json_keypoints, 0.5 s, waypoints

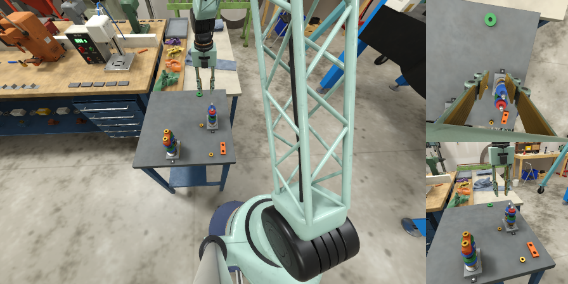R 771 211 213, -2 0 -100, 0 -100 0, 47. Camera 47 206 793, 51 -3 -86, -5 -100 0
{"arm": {"points": [773.2, 211.8, 332.5, 771.6, 245.0, 212.4, 771.3, 177.9, 212.7]}}

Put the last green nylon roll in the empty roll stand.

{"arm": {"points": [941.2, 257.7, 226.2, 942.0, 291.3, 106.2, 941.7, 224.3, 106.2]}}
